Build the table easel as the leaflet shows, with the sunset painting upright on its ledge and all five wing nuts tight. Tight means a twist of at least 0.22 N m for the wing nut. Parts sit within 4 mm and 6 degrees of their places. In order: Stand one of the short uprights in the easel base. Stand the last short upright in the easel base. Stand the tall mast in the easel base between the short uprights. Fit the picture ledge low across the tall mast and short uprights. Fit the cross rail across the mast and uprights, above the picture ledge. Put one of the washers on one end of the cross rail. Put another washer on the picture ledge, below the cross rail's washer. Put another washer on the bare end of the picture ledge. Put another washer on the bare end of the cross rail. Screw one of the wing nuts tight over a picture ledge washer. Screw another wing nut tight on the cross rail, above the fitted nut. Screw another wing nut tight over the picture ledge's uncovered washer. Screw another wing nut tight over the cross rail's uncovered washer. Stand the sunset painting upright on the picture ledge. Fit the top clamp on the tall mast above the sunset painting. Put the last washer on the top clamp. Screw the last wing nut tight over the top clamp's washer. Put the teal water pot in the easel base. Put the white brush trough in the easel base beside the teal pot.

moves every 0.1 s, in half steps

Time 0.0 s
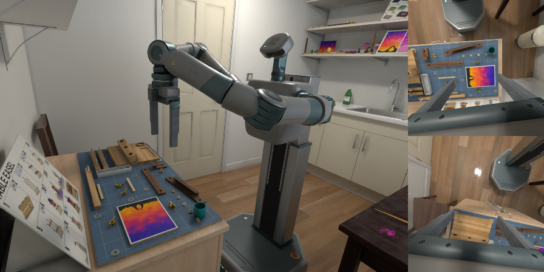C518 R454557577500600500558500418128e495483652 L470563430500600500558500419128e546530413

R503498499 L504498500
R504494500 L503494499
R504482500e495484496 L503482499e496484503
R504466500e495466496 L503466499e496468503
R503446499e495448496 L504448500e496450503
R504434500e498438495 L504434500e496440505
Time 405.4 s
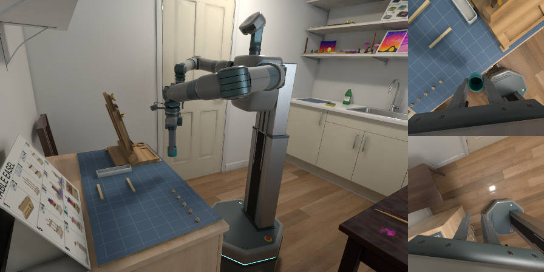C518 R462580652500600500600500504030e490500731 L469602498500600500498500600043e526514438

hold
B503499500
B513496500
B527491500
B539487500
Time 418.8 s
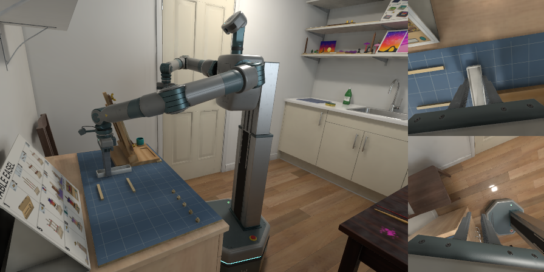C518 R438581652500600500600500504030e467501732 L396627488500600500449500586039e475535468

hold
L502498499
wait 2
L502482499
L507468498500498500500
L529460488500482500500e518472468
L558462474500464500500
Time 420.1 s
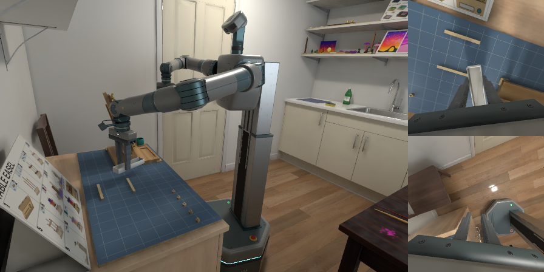C518 R438580652500600500600500504030e467501732 L420616482498600500413499549039e495525445

L621468568501398496500
L591478605501400496500
L565488635501404498500e467510526
L534496657501414498500
L512502667501426498500
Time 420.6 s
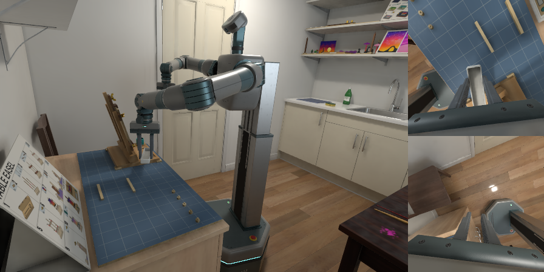C518 R438580652500600500600500503030e466501732 L438612503500600499402499482039e496526444

L490508669502438499500
L477512664502450501500
L470514648502464501500e411530607
L470514627502478501500
L475516589
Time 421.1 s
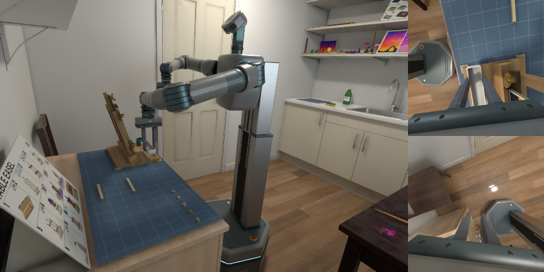C518 R438581653500600500600500504030e466500731 L434614535501600499413500450039e478532464

L486518554
hold
L500506508
hold
hold
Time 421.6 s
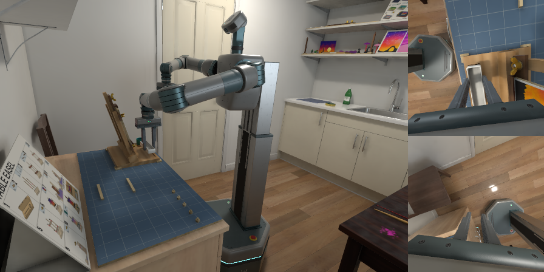C518 R438580652500600500600500504030e466500731 L432617542500600500414500449039e474534469

hold
hold
L502504499
L504508499498498499500
L504516499
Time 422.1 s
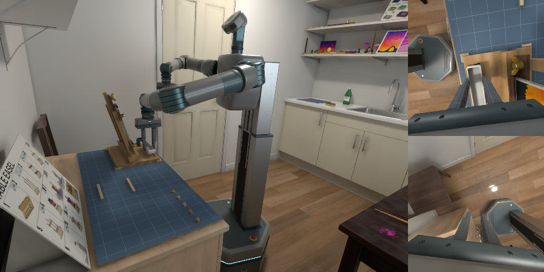C518 R438581652500600500600500503030e466500731 L432618542501600500414500448039e474535470

L502520499
L502520499499500502500
L502514499
L502508499
hold
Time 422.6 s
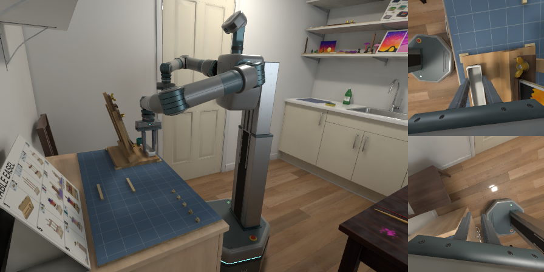C518 R438581652500600500600500503030e466500731 L432621542500600499414500448039e474537470

hold
hold
L500498500500500506508
L499498502498502512500
L499502504497502516500
L499504502498502514500
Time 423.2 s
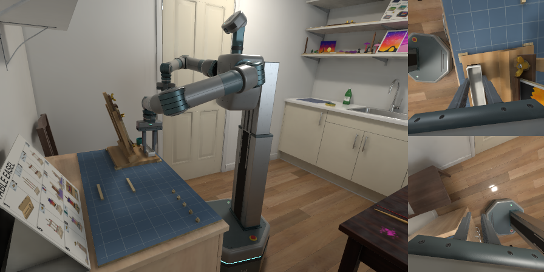C518 R438581652500600500600500504030e466500731 L432621542495600498414495449039e475537470

hold
L501504498
L505502497500500500500
L509502497501500496500
L512502495502498492500
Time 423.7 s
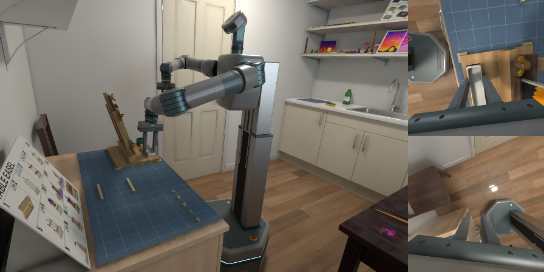C518 R438581652500600500600500503030e466500731 L432622542492600498414492449039e475538470

L511504491504498489500
L509506490502500488508
L507506492502500488500
L507506492
hold
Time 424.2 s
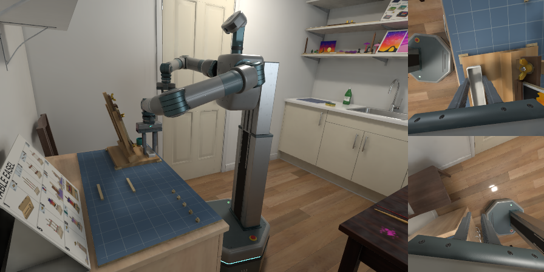C518 R438581653500600500600500503030e466500732 L432623542499600500414499449040e475538470

L506504494
hold
hold
hold
L504502495499500498515
L504500495499500498511
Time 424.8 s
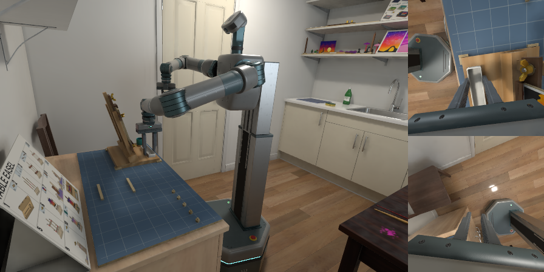C518 R438581653500600500600500504030e466500731 L433624541500600500414500449051e475539469

hold
hold
L502496499
L502482499
L505466497
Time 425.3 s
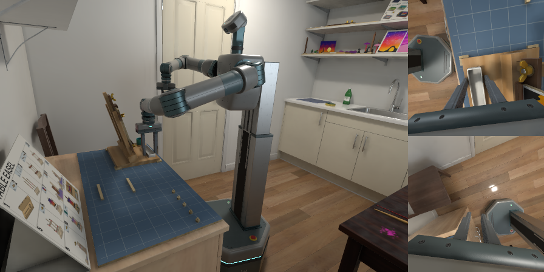C518 R438581652500600500600500504030e466500731 L433623541501600500414501449051e475538470

L518454482e508468475
L536452463
L562448435
L581440412
L594434397500498500500
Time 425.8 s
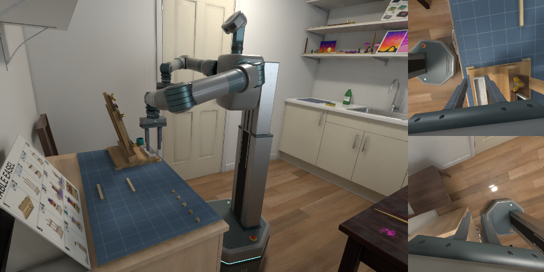C518 R438581652500600500600500504030e466500731 L442613530500600500414500448051e481532459

L601432389
L603430387e609450395
L603430387501498498479e621450399
L602430387e629446406
L602432387
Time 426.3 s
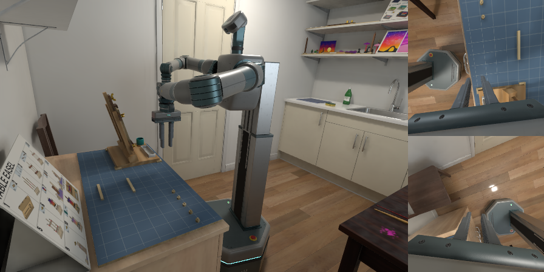C518 R438581652500600500600500503030e466501732 L462599508500600500415500447030e504522438

L601432387
L602432385
L604434385
L602438385
L595448393
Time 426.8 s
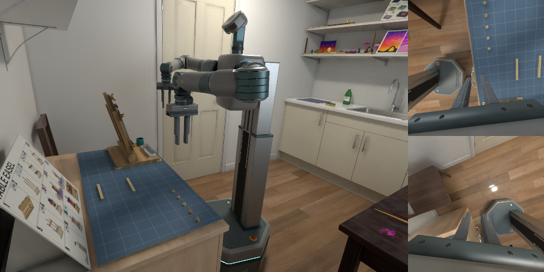C518 R438580652500600500600500503030e466501732 L483585484500600500415500447030e537513424

L583458406
L564470428
L544480451
L525488474
L512494489
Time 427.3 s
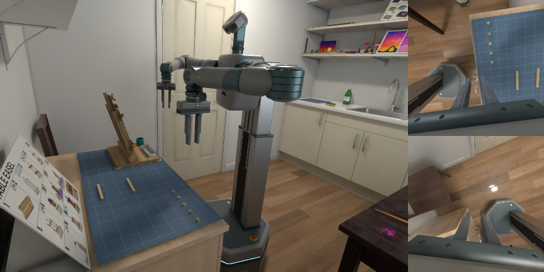C518 R438580652500600500600500503030e466500731 L493580472500600500415500447030e560511421

hold
hold
hold
hold
hold
